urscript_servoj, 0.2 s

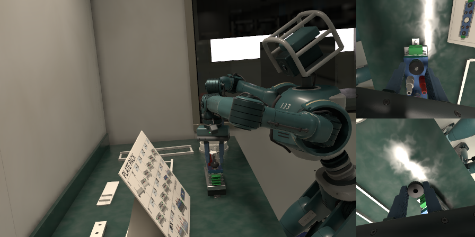R joints 110 53 -91 124 -72 96 -171, 352 -187 933, 0 0 -100, -89 46 0, 29. L joints 112 31 -99 112 -71 85 155, 383 80 913, 0 0 -100, 97 -25 0, 38. Torso joints 261. Base. Camera 461 1409 1365, 3 -98 -21, -100 -1 -8
servoj([1.9206, 0.9248, -1.5886, 2.1645, -1.2505, 1.6687, -2.9784]) # right
rq_move(188) # right
servoj([1.9600, 0.5381, -1.7283, 1.9562, -1.2475, 1.4896, 2.6975]) # left
rq_move(168) # left
set_torso([0.261])
set_base([0.000, 0.000, 0.0000])

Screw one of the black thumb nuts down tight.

rq_move(255) # right
servoj([1.9483, 0.5380, -1.7572, 1.9718, -1.2715, 1.4574, 2.8453]) # left
set_base([0.000, 0.000, 0.0001])
